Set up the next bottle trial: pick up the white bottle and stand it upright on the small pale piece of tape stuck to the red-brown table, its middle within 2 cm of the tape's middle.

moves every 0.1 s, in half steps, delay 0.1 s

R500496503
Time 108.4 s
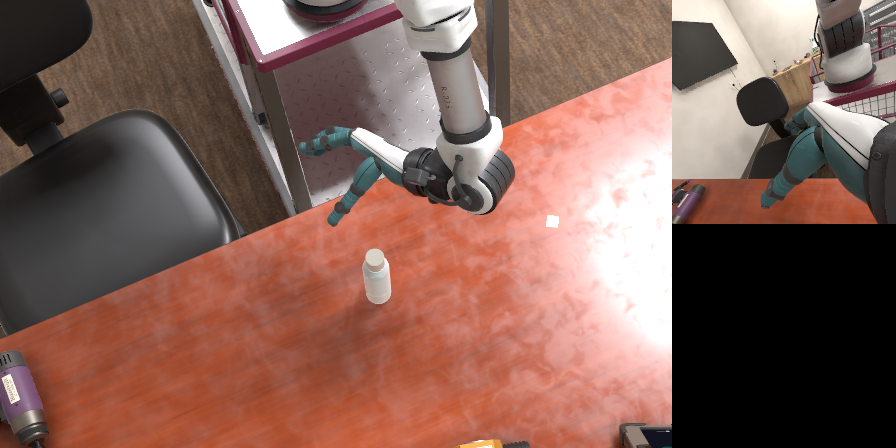C567 R470842408418550471467501594096t515488623i521606624m504606625r487607622e499743448

R504500502502496499500
R511504501503488497500
R516506500506482498500
R518508500507478496500
R518510500508472493500
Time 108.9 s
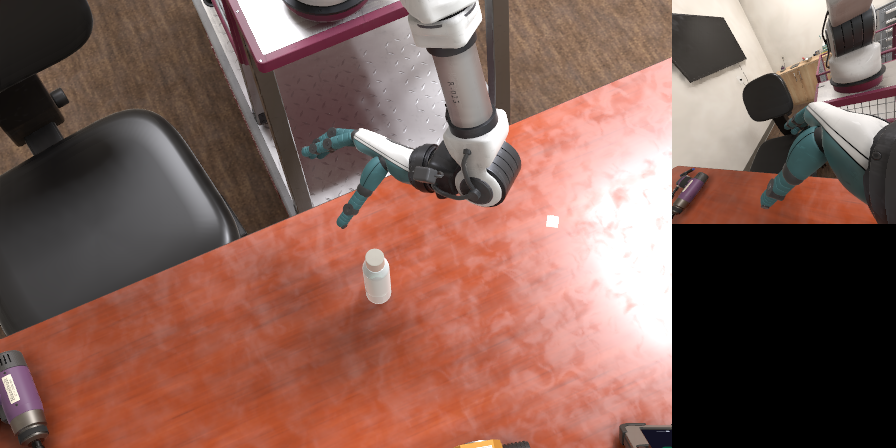C567 R473844408422553465458498591096t515488623i521606624m504606625r487607622e500743449

R518510500509468492500
R517510498511466491500
R514508498511468491500
R514504501511468491500
R514504501508466491500
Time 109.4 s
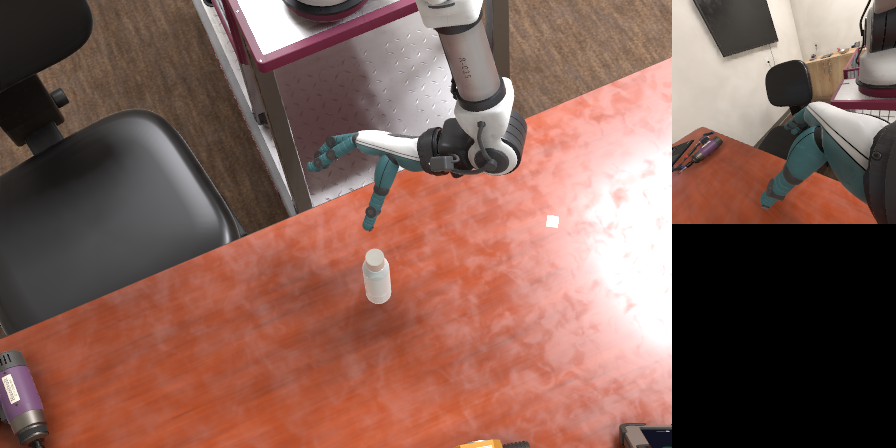C567 R478848406440562450433495574096t515488623i521606624m504606625r487607622e500740453

R513504500508466491500
R513504500508468491500
R513504500508468491500
R513504500508466491500
R519508497508466491500
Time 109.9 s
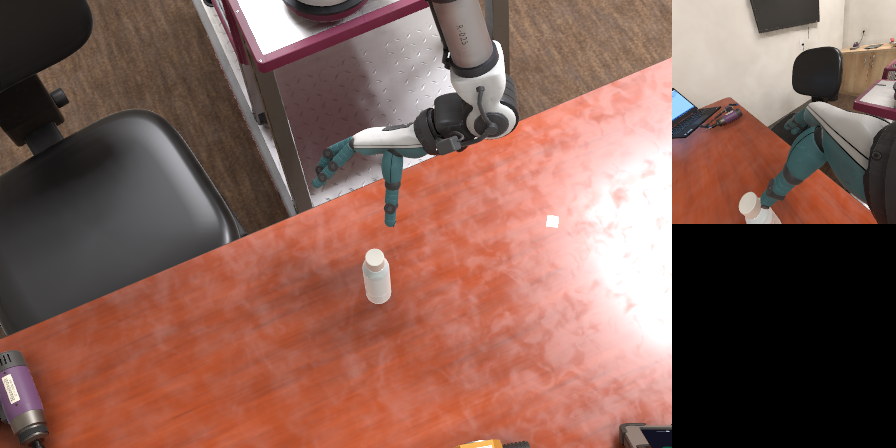C567 R482850405463570439413496549096t515488623i521606624m504606625r487607622e497735459

R525514495509468492500
R525516495509468492500
R520514499509470495500
R514508501507472496500
R507506502506478498500
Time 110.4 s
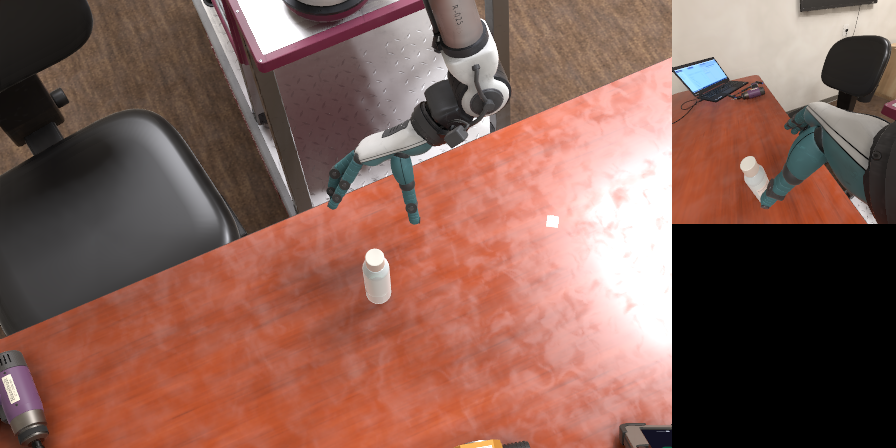C567 R489854403486577438402499522096t515488623i521606624m504606625r487607622e495732462

R504502502506484498500
R501500502504488499500
R501498502502492499500
hold
hold
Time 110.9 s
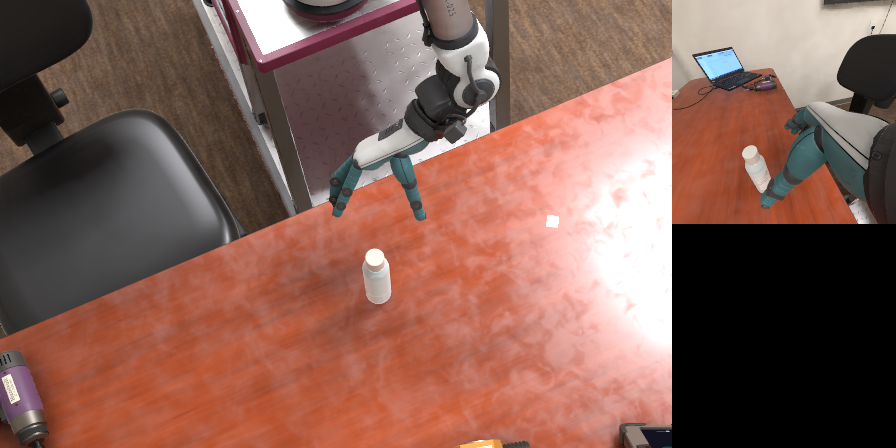C567 R490856403495580440400500509096t515488623i521606624m504606625r487607622e493731464

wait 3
R500494503
hold
hold
R500502500
R498518489
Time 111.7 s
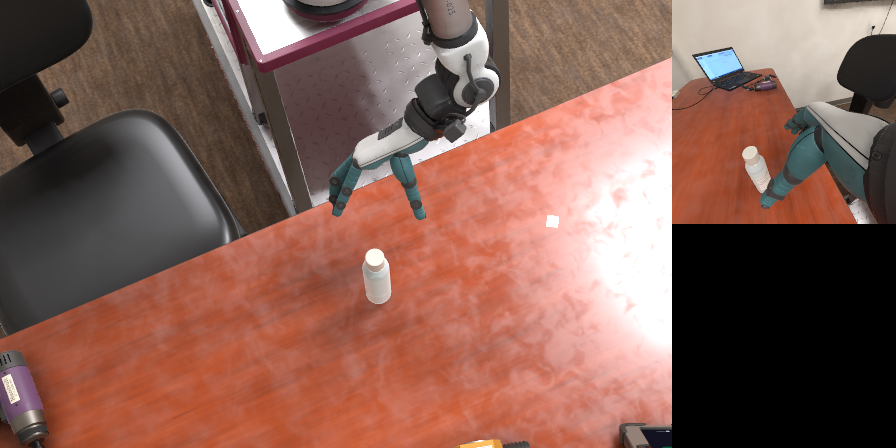C567 R490855403495579440400500509096t515488623i521606624m504606625r487607622e493730464

R496538474t500505501i500495501m500494500r500494500
R496554461t500511501i500488501m500488500r500488500
R495562454t500508501i500493501m500489500r500489500
R495558457t500506500i500496500m500495500r500495500
R497546466r500498500
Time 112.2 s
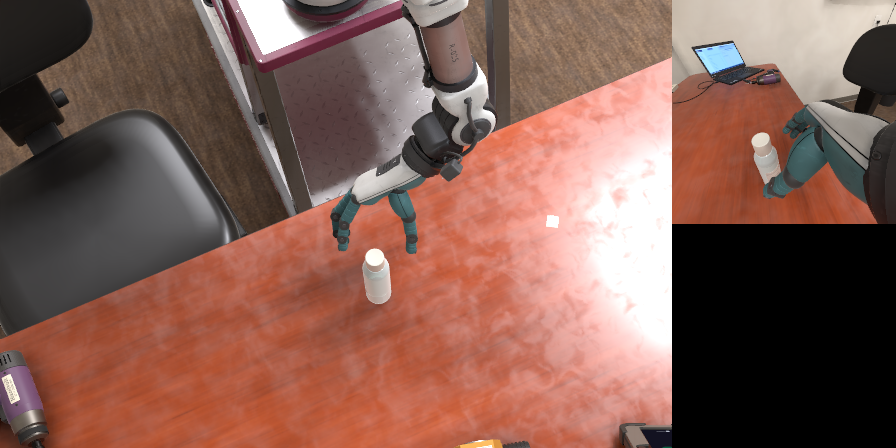C567 R488869394494580440400500510083t515498624i521596626m504595625r488595622e497739452

R498532476t500507501i500495500m500499500
R498520483500500500500t500502500i500499500
R499510493t500499500
Ri500501500
hold
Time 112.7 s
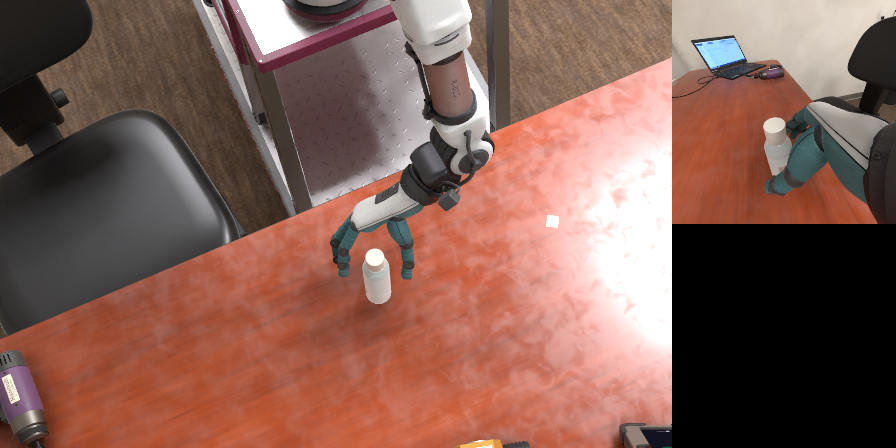C567 R488876389494580440400500510077t515501625i521594626m504594625r488594622e500747444

Rt500504500i500496500m500495500r500495500
Rt500504500
Rt500504500i500496500m500495500r500495500
Rt500504500i500496500m500495500r500495500
Ri500496500m500495500r500495500
Rt500504500i500496500m500495500r500495500
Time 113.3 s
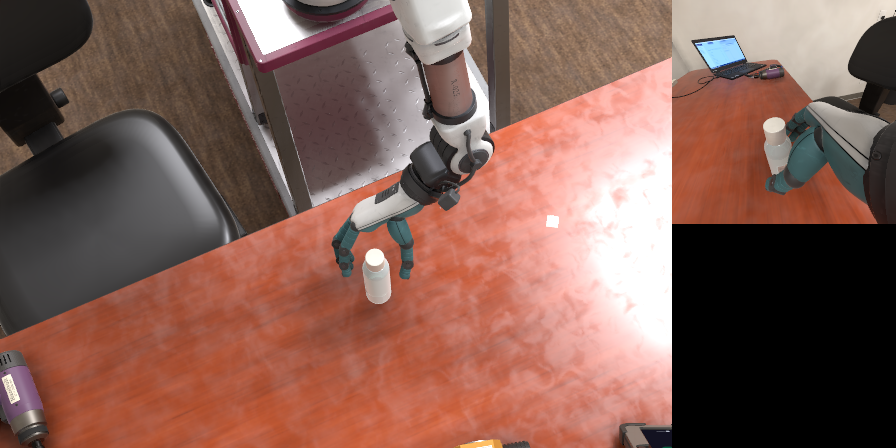C567 R488876389494580440400500509067t515505625i521588626m504587625r488587622e500747444

Rt500504500i500496500m500495500r500495500
Rt500504500i500496500m500495500r500495500
Rt500504500i500496500m500495500r500495500
Rt500504500i500495500m500495500r500495500
Rt500504500i500495500m500495500r500495500
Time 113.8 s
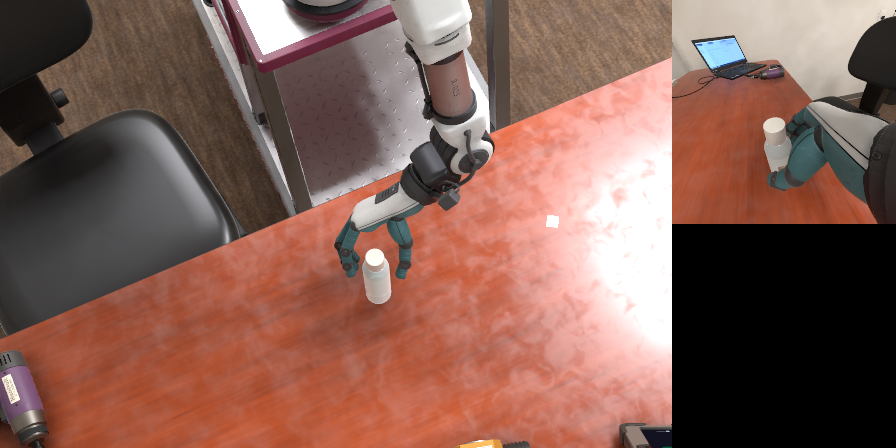C567 R488876389494580440400500509054t515511625i521582626m504579625r488579622e500747444

Rt500504500i500495500m500495500r500495500
Rt500504500i500494500m500495500r500495500
Rt500505500i500494500m500495500r500495500
Rt500505500i500494500m500495500r500495500
Rt500505500i500494500m500495500r500495500
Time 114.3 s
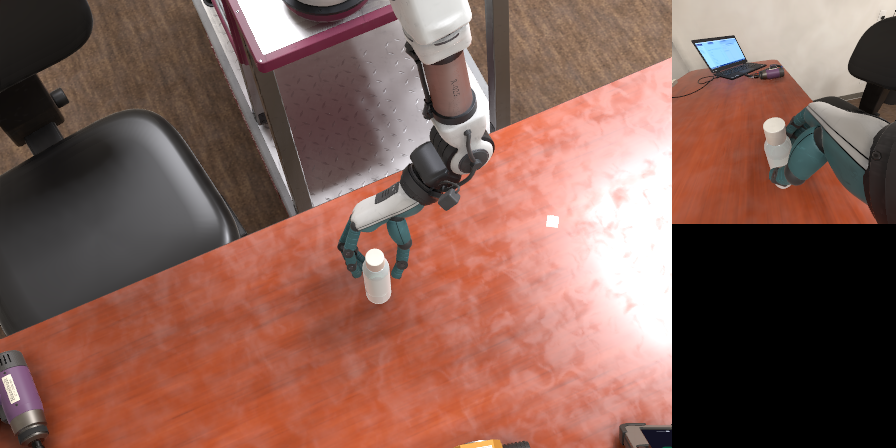C567 R488876389494580440400500509041t515516625i521574626m504572625r488572622e500747444

Rt500505500i500494500m500495500r500495500
Rt500502500i500498500m500499500r500495500
Rt500507499i500497499m500499499
Rt501512497i500495498
Rt501513497i500493498m500497499
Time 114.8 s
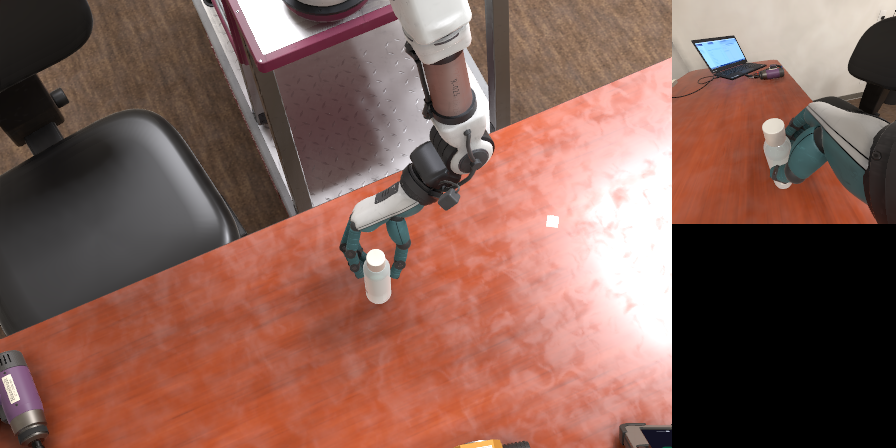C567 R488876389494580440400500509033t515520625i521569626m504568626r488563622e500747444

Rm500496499
Rt501512498i500491498m500494499r500499500
hold
Rr500499500
R501494502
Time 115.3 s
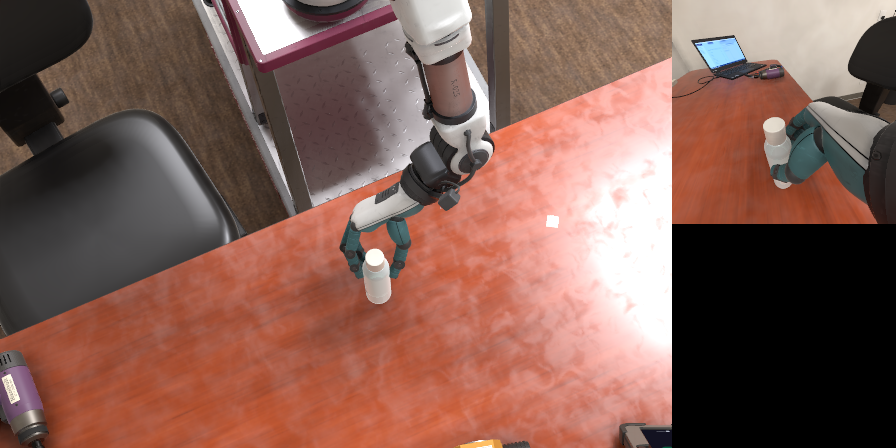C567 R488876389494580440400500509032t515521624i521569626m504567626r488562622e500747444

R501482502
R503470503
R504456505
R508448506
R512452508
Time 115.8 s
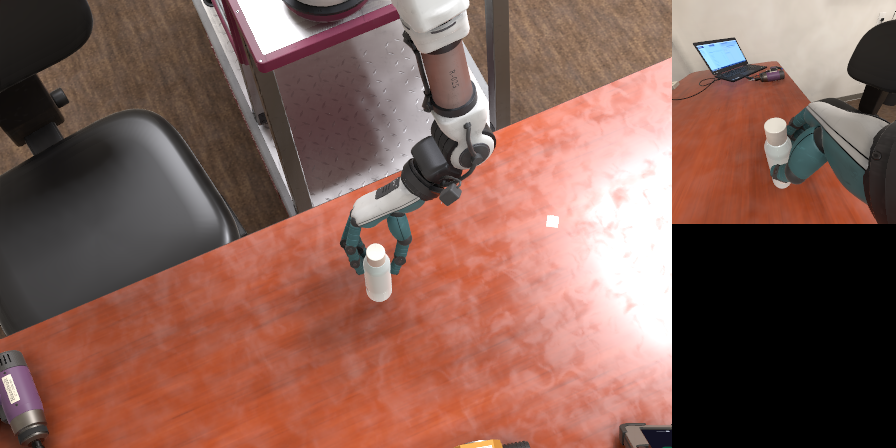C567 R488870389494580440400500509032t515521624i522569626m504567626r488562622e498743447

R514464507
R510478505
hold
hold
hold
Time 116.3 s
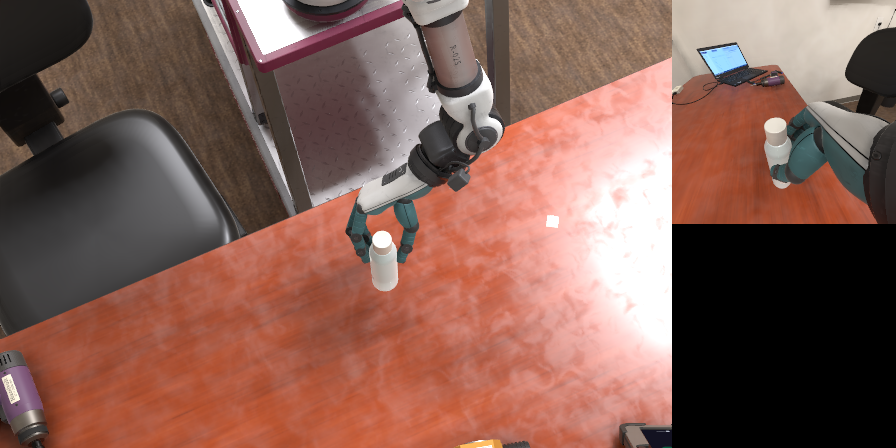C567 R491863390494580440400500509032t515521624i522569626m504567626r488562622e496738453

R519492510500496500500
R541486520500492500500
R560482527500486500500
R570484532500482500500
R582486537500476500500
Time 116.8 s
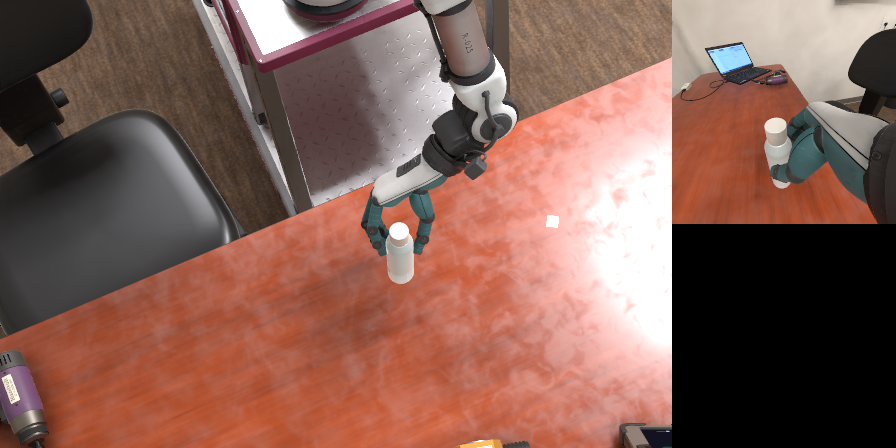C567 R498861393498580440400500504032t515521624i522569626m504567626r488562622e498737456

R591486541498470501500
R592490542500466500500
R596496544499464498500
R597502543499464498500
R597508543500464500500
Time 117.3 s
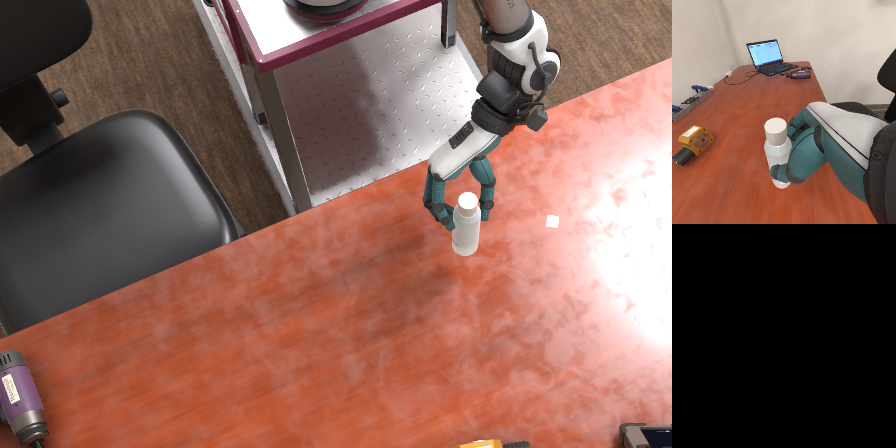C567 R520859402512580441402500480031t515521624i522569626m504567626r488562622e505735463

R591516541500466500500
R586524539500470500500
R577532534502476499500
R563540527502480499500
R543544519499488498500e539538477
